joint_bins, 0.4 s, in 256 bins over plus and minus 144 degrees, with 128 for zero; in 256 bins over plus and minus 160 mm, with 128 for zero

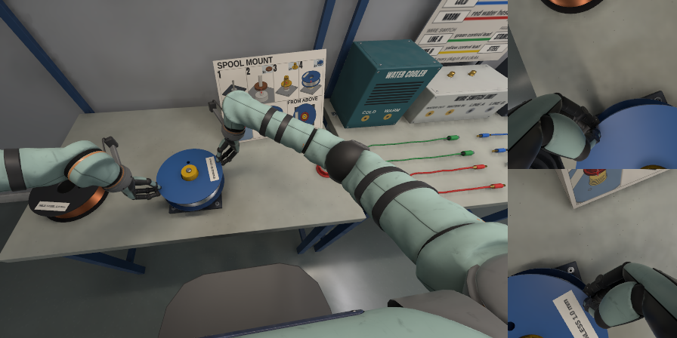R joints 66 16 -50 68 103 -107 154, 505 51 107, -32 72 -61, 24 -56 -79, 0, tips 15 45 99, 23 54 108, 7 52 109. L joints 82 76 -102 119 -110 50 -20, 431 217 107, 32 -72 -62, 26 -56 79, 0, tips 14 -45 98, 20 -54 108, 6 -52 108. Torso joints 273. Base. Camera 124 -7 609, 55 -9 -83, -13 -99 2

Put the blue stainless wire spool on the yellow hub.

128 128 128 126 128 128 126 0 127 118 133 133 146 134 129 144 135 127 129 128 127 129 127 126 0 128 137 131 130 109 133 129 113 134 127 128 128 128
